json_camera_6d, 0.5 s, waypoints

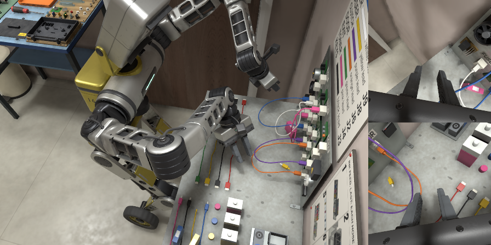R 189 104 951, 39 84 37, -82 50 -28, 29. L 319 -136 1077, 58 27 77, 41 72 -56, 30. Base. Camera 939, -8 -58 -81
{"right": {"position": [0.189, 0.104, 0.951], "rotation": [0.419, 0.192, -0.888, -0.820, 0.501, -0.278], "gripper": 0.029}, "left": {"position": [0.319, -0.136, 1.077], "rotation": [0.700, -0.644, -0.309, 0.413, 0.717, -0.562], "gripper": 0.030}, "base": [0.000, 0.000, 0.000]}

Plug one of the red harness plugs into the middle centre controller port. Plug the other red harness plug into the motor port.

{"right": {"position": [0.156, 0.151, 0.942], "rotation": [-0.001, 0.325, -0.946, -0.995, 0.095, 0.033], "gripper": 0.024}, "left": {"position": [0.267, -0.127, 1.118], "rotation": [0.420, -0.902, -0.096, 0.818, 0.423, -0.390], "gripper": 0.025}, "base": [0.000, 0.000, 0.000]}
